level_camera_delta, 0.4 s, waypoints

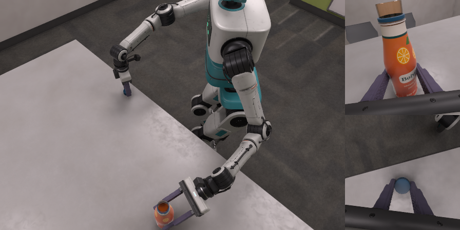R -243 980 846, 0 100 1, 38 1 -93, 40. L -40 918 196, -82 41 -40, -45 -1 89, 66. Camera 996, 0 82 57, 100 0 0

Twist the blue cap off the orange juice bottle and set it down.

R500502501500500500491 L502506497499499500491
